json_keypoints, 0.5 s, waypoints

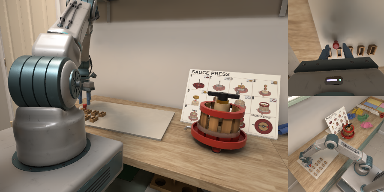R 535 347 56, 0 0 -100, 8 -100 0, 44. Base. Camera -193 -337 344, 89 38 -24, 41 -91 4
{"arm": {"points": [535.2, 347.3, 175.5, 532.6, 378.9, 55.5, 537.5, 315.5, 55.5]}, "base": [0.0, 0.0, 0.000]}

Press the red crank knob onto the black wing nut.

{"arm": {"points": [535.7, 347.6, 159.7, 533.2, 379.2, 39.7, 538.0, 315.8, 39.7]}, "base": [0.0, 0.0, 0.001]}
